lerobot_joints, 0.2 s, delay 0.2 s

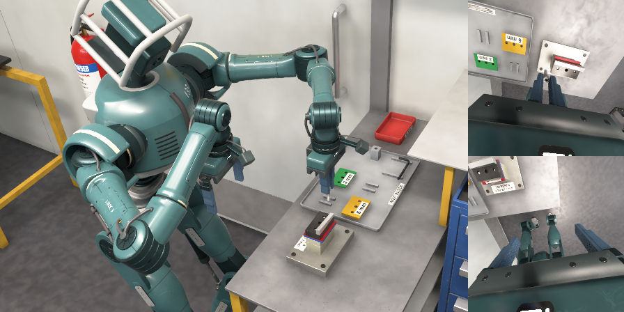R joints 89 36 -60 123 -73 115 -90, 329 -127 258, 0 0 -100, 0 -100 0, 110. L joints 94 22 -85 86 -87 96 60, 490 69 169, 0 1 -100, -7 -100 -1, 12. Torso joints 410. Base. Camera 936 -938 1117, -46 65 -60, 86 49 -12
{"right_j1.pos": 89.5, "right_j2.pos": 35.8, "right_j3.pos": -59.7, "right_j4.pos": 122.5, "right_j5.pos": -73.1, "right_j6.pos": 115.1, "right_j7.pos": -89.5, "right_grip.pos": 100, "left_j1.pos": 93.5, "left_j2.pos": 22.2, "left_j3.pos": -85.5, "left_j4.pos": 86.3, "left_j5.pos": -87.1, "left_j6.pos": 96.4, "left_j7.pos": 60.2, "left_grip.pos": 11, "t1.pos": 410.2, "forward.pos": 0.0, "left.pos": 0.0, "turn_left.pos": 0.0}

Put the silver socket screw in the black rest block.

{"right_j1.pos": 89.5, "right_j2.pos": 35.7, "right_j3.pos": -59.7, "right_j4.pos": 122.5, "right_j5.pos": -73.1, "right_j6.pos": 115.1, "right_j7.pos": -89.5, "right_grip.pos": 100, "left_j1.pos": 92.0, "left_j2.pos": 13.5, "left_j3.pos": -86.5, "left_j4.pos": 80.5, "left_j5.pos": -88.8, "left_j6.pos": 94.1, "left_j7.pos": 62.5, "left_grip.pos": 7, "t1.pos": 410.2, "forward.pos": -0.1, "left.pos": 0.1, "turn_left.pos": 0.0}
